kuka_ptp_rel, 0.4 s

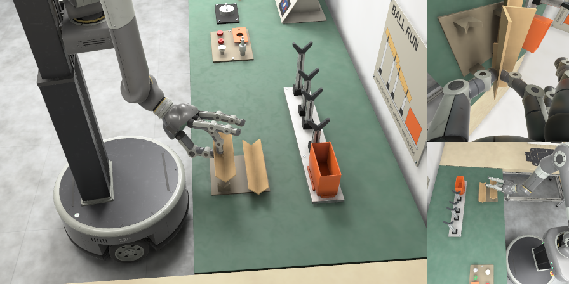R joints 73 45 0 122 -29 -53 6, 370 -549 105, 66 -49 -56, 62 -5 78, 0, tips 0 -12 175, 30 105 171, 0 8 177, -30 106 171. Torso joints 803. Camera 234 -1493 1068, 10 71 -70, 98 -18 -5

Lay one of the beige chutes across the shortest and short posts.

PTP_REL {A1 -5.00, A2 -9.23, A3 3.25, A4 -0.27, A5 -4.01, A6 12.61, A7 6.51}
SET_index({index_x 0.0, index_y -7.4, index_z 3.0})
SET_ring({ring_x 0.0, ring_y -2.4, ring_z 1.7})
